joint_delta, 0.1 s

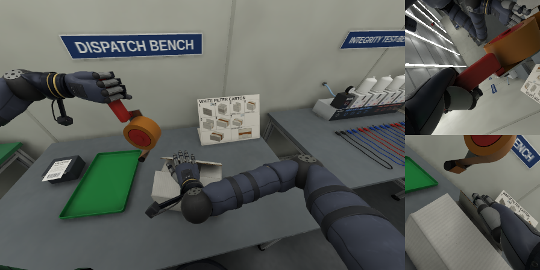R joints 72 7 -98 123 12 -93 90, 403 121 941, 31 13 -94, 86 38 34, 29, tips 55 104 74, 27 143 97, 4 153 102, -18 145 98, -39 121 88. L joints 88 85 -71 103 165 -55 -152, 510 282 1248, 83 -55 -12, 55 83 -1, 0, tips 35 -61 104, 19 -34 73, 5 -33 71, -9 -30 67, -20 -29 65. Torso joints 694. Base. Head 7 41. Camera 135 14 1414, 75 9 -66, 12 -99 0

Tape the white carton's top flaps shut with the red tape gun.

R498502498502492502503499t500500500i500499500r500499500l500502498 L501499500502496503507500t499498499i500489480m499490486r497489483l496489481 B500500500
